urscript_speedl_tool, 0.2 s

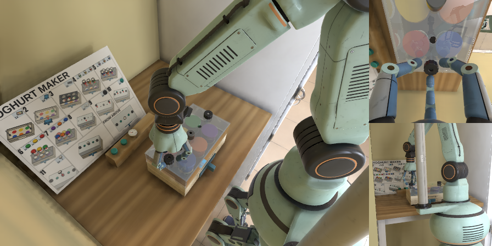R -23 558 326, 0 100 0, 46 0 -89, 39, tips 0 -27 147, 24 14 146, -24 13 147. Base. Camera 1527, 3 78 63, 100 -4 0

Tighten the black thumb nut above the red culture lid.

speedl(in_tool([0.000, 0.000, 0.000, -0.03, -0.01, -1.73]), a=5)
rq_move(185)
set_thumb([0.000, 0.000, 0.000])
set_index([0.000, 0.000, 0.000])
set_middle([0.000, 0.000, 0.000])
set_base([0.000, 0.000, 0.00])
